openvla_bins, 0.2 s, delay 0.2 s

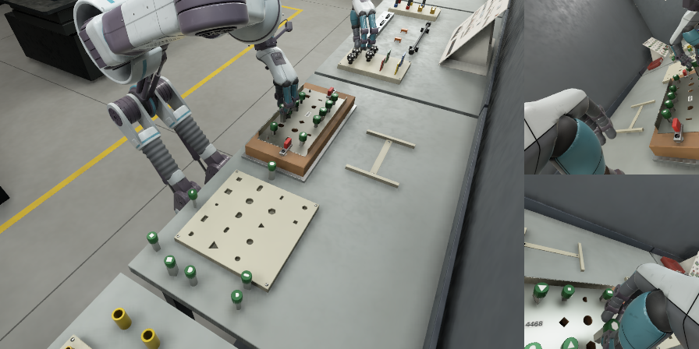R 65 -215 1042, 3 72 69, 44 62 -66, 13, tips 21 42 153, 34 73 155, 8 77 154. L 359 -474 1225, 7 93 37, -14 -35 92, 50, tips 21 -23 154, 30 -93 154, 6 -93 154. Base. Camera 1567, 0 -70 -71

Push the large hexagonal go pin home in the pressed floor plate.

128 131 131 128 128 129 1 128 128 128 128 128 128 128 128 128 128 128 128 128 128 128 106 128 128 128 128 128 128 128 128 128 128 128 128
